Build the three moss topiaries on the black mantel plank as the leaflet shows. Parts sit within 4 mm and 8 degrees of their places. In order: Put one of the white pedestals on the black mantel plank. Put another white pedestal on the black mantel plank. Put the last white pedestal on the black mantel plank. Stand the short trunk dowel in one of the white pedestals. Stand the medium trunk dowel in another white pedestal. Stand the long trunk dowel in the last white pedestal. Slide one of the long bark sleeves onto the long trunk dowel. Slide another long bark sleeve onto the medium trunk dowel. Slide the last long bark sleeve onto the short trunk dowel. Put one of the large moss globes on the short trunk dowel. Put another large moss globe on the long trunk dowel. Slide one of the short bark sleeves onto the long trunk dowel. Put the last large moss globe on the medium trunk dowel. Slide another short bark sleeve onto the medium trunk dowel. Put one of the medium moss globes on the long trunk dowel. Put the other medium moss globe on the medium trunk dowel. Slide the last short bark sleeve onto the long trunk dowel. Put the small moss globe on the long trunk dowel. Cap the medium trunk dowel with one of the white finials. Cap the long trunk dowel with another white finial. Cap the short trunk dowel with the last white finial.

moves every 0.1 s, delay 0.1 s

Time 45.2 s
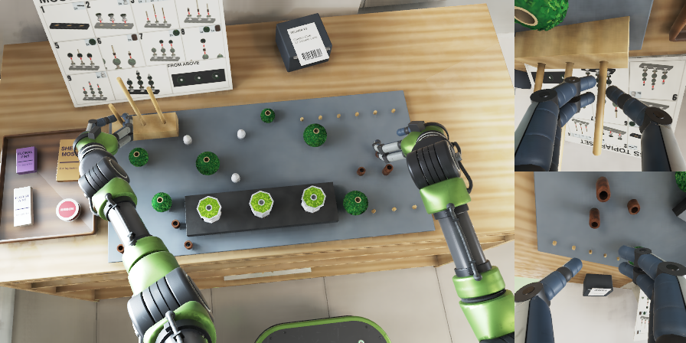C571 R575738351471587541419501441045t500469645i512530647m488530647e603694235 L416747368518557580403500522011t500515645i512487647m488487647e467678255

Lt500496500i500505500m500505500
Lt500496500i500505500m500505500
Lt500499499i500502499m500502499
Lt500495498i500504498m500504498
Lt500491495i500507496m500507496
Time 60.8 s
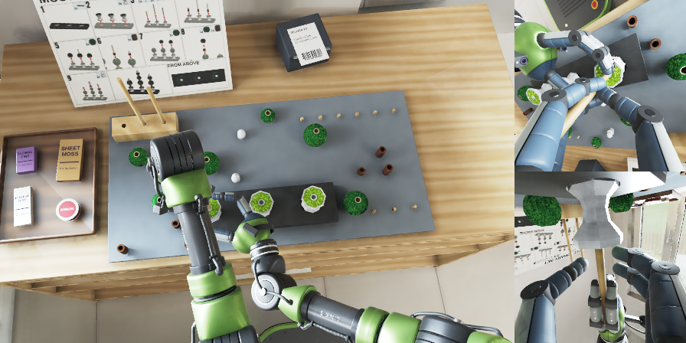C571 R473742314419511557442500418027t500477645i512521647m488522647e572686238 L469732315532594486414535538000t500504642i512498645m488498644e490691235

Rt500505500i500494500m500494500
Rt500505500i500494500m500494500
Rt500505500i500494500m500494500
Rt500505500i500494500m500494500
Rt500505500i500494500m500494500
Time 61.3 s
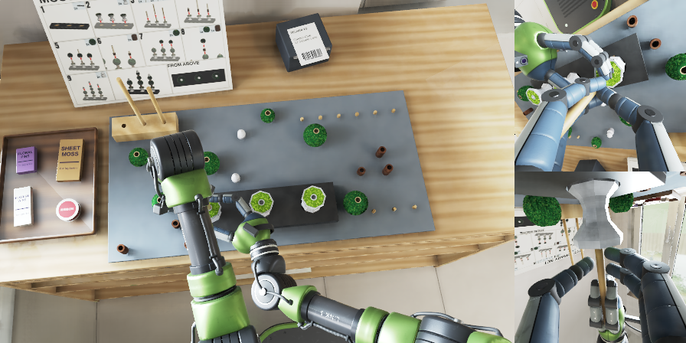C571 R473742314419511557442500418011t500485645i512513647m488513647e572686238 L469732315532594486414535538000t500504642i512498645m488498644e490691235

Rt500505500i500499499m500494499
Rt500501500i500498499m500498499
Rt500510495i500491496m500491496
Rt500519490i500483493m500484492
Rt500525485i500478489m500479489
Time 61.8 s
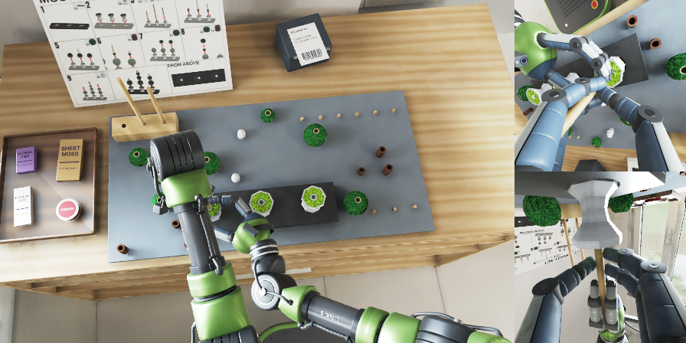C571 R473742314419511557442500418005t500488645i512511647m488510647e572686238 L469732316532594486414535538000t500504642i512498645m488498644e490691235

Rt500523487
hold
Li500504498
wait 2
L502496499
L502493499
L501489499
